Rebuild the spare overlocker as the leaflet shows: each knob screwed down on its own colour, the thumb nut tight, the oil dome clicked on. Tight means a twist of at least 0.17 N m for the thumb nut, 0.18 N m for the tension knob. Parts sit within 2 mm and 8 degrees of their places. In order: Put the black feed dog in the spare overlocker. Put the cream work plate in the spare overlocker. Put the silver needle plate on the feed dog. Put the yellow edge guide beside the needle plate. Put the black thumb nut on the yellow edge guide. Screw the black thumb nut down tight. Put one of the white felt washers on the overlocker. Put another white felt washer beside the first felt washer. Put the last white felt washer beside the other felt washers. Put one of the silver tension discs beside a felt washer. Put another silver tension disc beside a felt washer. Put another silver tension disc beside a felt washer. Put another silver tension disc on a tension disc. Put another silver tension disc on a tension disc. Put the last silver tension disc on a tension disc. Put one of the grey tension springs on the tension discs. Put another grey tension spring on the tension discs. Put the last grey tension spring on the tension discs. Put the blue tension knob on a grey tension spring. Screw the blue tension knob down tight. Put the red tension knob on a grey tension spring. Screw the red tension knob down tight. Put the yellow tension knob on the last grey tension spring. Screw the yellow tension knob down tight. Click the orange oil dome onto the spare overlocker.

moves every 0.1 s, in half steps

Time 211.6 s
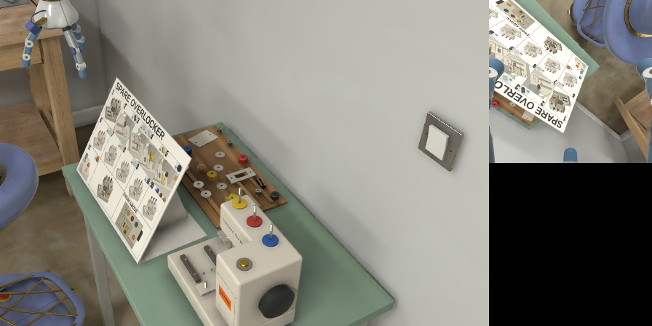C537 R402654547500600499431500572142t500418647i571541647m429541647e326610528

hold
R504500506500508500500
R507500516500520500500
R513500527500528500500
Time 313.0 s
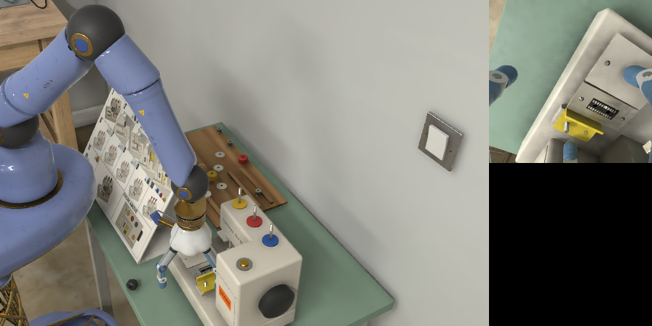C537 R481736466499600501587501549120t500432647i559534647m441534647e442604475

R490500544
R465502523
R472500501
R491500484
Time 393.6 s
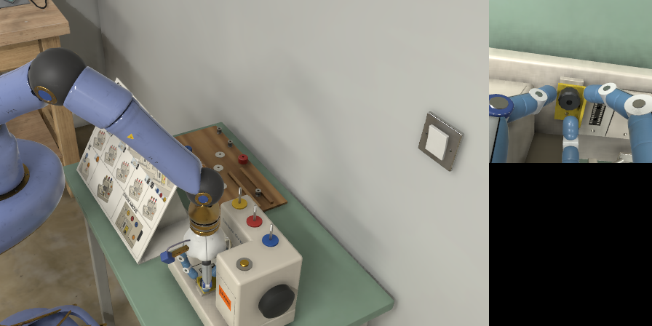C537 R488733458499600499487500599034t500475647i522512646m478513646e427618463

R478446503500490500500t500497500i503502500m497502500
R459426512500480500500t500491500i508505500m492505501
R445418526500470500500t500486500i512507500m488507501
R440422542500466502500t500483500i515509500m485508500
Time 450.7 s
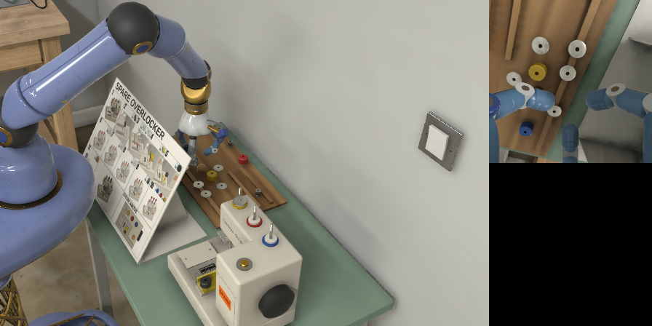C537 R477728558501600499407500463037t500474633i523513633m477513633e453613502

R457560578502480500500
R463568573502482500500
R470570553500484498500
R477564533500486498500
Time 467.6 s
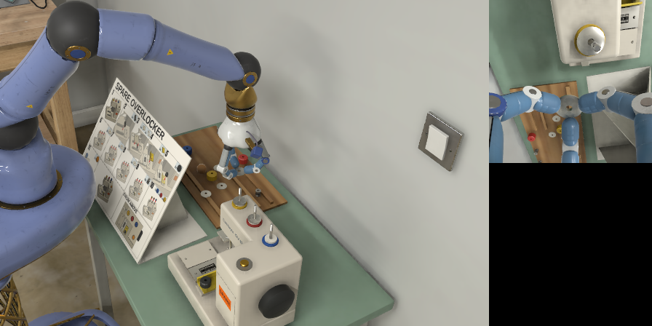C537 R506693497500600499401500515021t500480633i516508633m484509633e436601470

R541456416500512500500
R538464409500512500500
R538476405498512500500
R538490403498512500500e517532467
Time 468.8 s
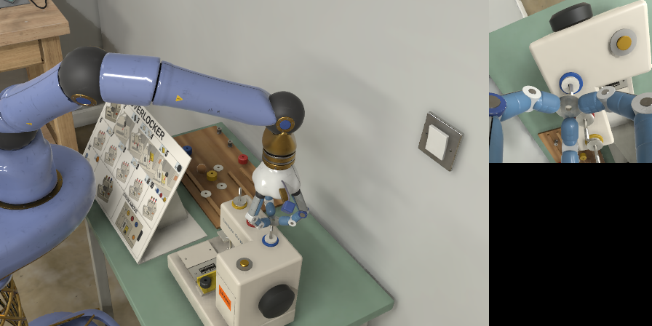C537 R521691456500600499406500534021t500480633i516508633m484508633e442614457

hold
hold
R496504498
R494506498
R496504498
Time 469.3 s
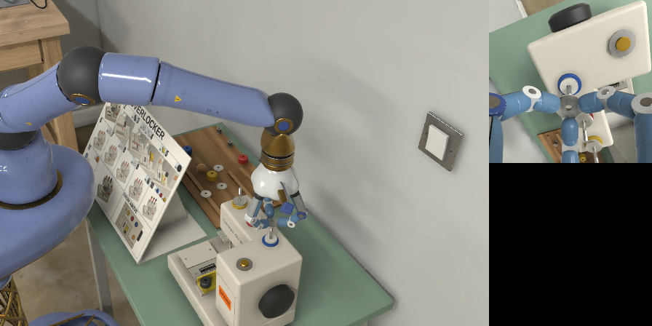C537 R521692456500600499406500534021t500480633i516508633m484508633e441614456

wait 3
R500500502
hold
R500506502
R500514500
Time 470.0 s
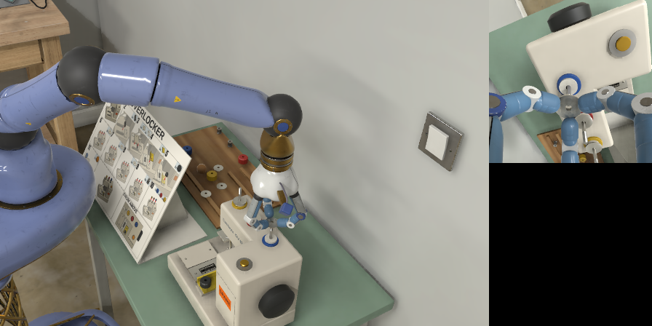C537 R521692456500600499406500534021t500480633i516508633m484508633e441614456

R502522500
R502528500m506494495
R502534498
R502534498
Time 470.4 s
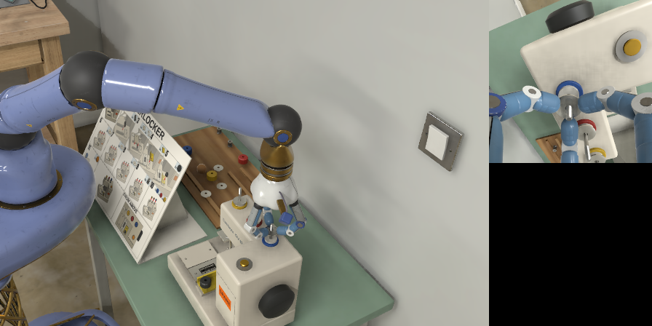C537 R521698456500600499406500534021t500480633i516508633m484508633e443616456

R502522500
R502510500t500504498i494497497m505495496
R502504500t500501499i498499499m502498499
R502502500t500499500i501500500m499500500
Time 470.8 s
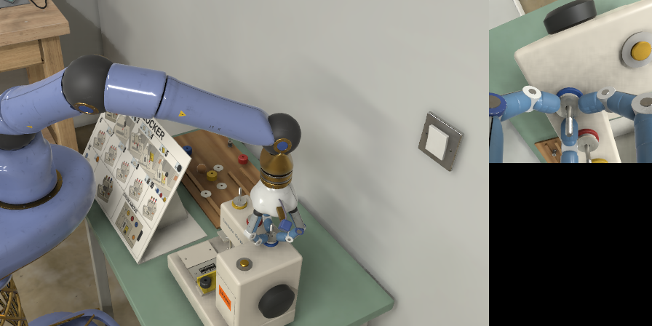C537 R521702456500600499406500534021t500480633i516508633m484508633e443617455

Rt500498500i501501500m499501500
Rt500497500i502501500m498501500
Rt500497500i503501500m497502500
Rt500495500i506504500m494504500
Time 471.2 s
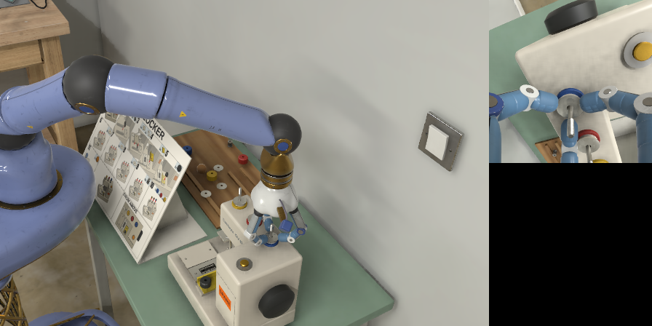C537 R521702456500600499406500534026t500477633i518509633m482509633e443617455

Rt500497500
hold
hold
Rm500501500
hold
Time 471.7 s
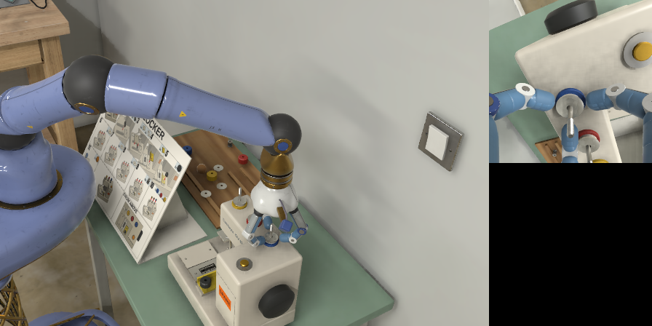C537 R521702456500600499406500534036t500474633i523513633m478513633e443617455

hold
hold
R500466500
R498432504500502500500
R493428518500510500500
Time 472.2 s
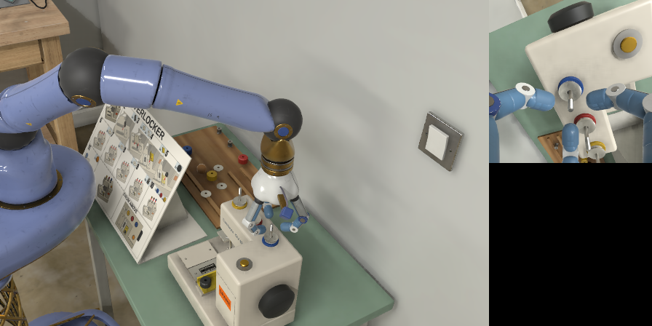C537 R521692457500600499407501536036t500474633i523513633m478513633e442614456

R491444536500518500500t500499500m499500500
R485468565500524500500
R478486593500526502500
R478502605500526502500
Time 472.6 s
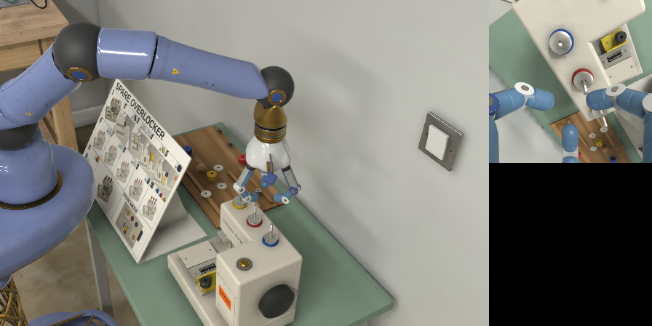C537 R517686473500600499415501552037t500473633i523513633m477513633e439607464

R480514605500526500500e501482536
R478524605502524500500
R476530605502522500500
R478536601500520500500
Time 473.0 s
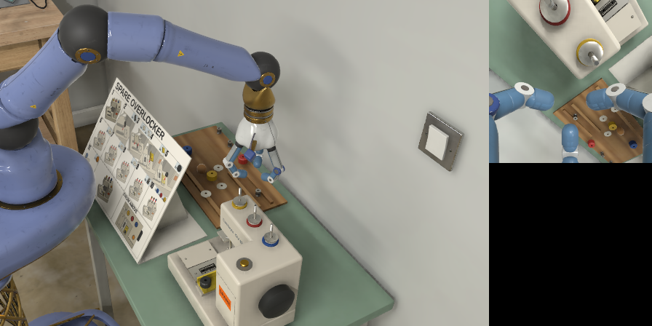C537 R513692496500600499425501567037t500473633i523513633m477513633e440603472

R478542595500518502500
R476546595502516500500
R474546595502516500500
R472548597502518500500
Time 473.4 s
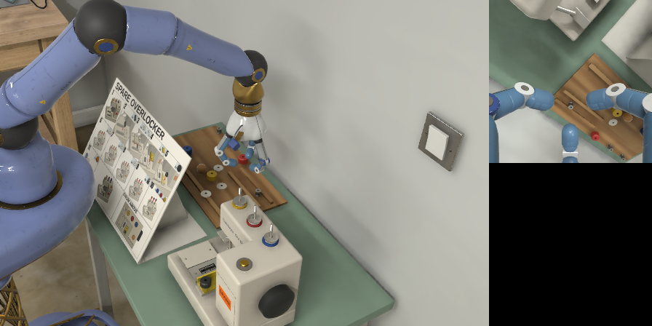C537 R508703518499600499435500576037t500473633i523513633m477513633e444604482

R474550595502518500500
R476550593500516500500
R476550593500516500500
R474550593502518498500
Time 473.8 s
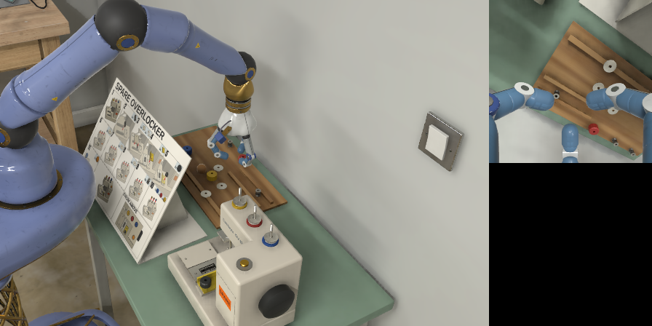C537 R502714539499600499446500584037t500473633i523513633m477513633e449608494

R472554593502518498500
R475552587500518500500
R477552585500518500500
R477554587502518500500
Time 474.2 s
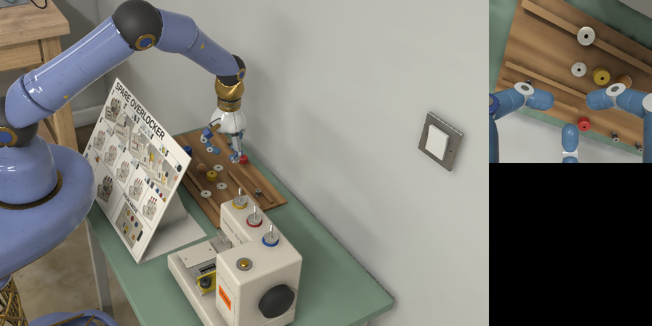C537 R497726559499600499458500591037t500473633i523513633m477513633e453614509

R477558589502518498500e516546565
R477564583500518498500
R479568575500520498500
R484570555502518498500
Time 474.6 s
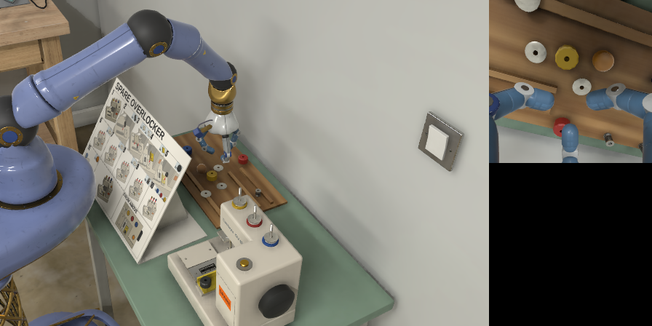C537 R493741576499600499472501596037t500473633i523513633m477513633e456626523

R489566532502512500500
R496540512500506500500
hold
R500498500502500498500
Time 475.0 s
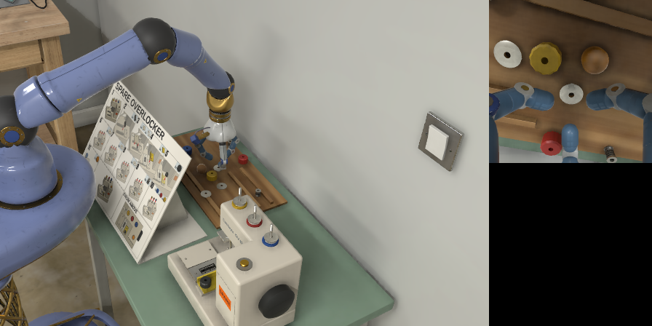C537 R492748579499600499476501597037t500473633i523513633m477513633e457632529

hold
hold
R498512498
R498526498
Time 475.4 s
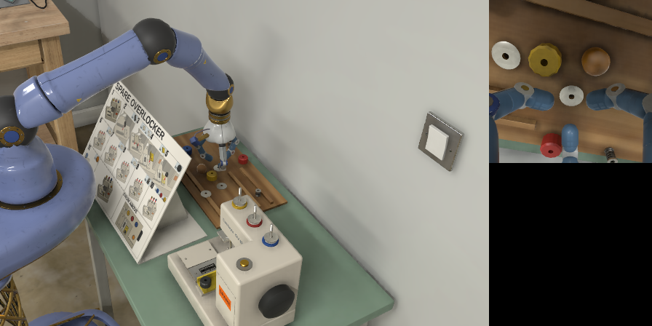C537 R491750579499600500476500597037t500473633i523513633m477513633e457632529

R498528500
R500522502
R502514502
R500510500
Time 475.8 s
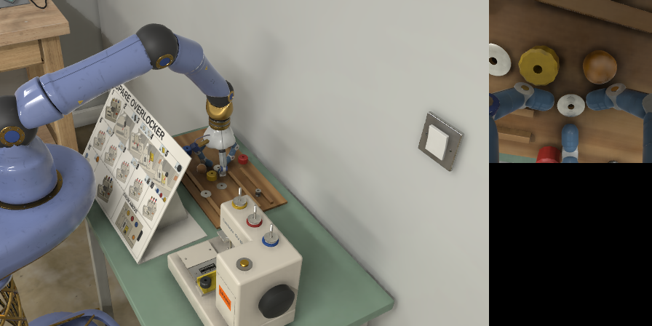C537 R492754579499600500476500597037t500473633i523513633m477513633e458636530

hold
hold
hold
Rt500505500i495497499m505498499
hold
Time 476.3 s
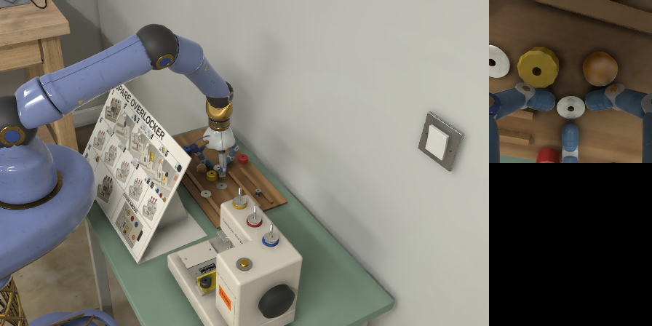C537 R491754579499600500476500597032t500476633i521512633m479512633e458636530

Rt500505500i495497500m505498500
Rt500503500i496498500m504498500
Rt500503500i496498500m504497500
Rt500503500i495498500m504497500
